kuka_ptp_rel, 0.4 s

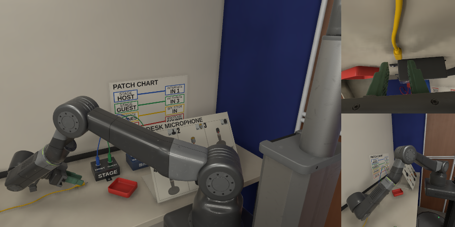R joints -51 78 47 -31 97 -32, 543 334 32, 3 -79 -61, 100 3 0, 28. Torso joints 539. Base. Camera -358 388 631, 83 -45 -34, -48 -88 1

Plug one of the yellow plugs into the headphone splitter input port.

PTP_REL {A1 -0.04, A2 1.60, A3 -0.91, A4 0.07, A5 -0.58, A6 0.39}
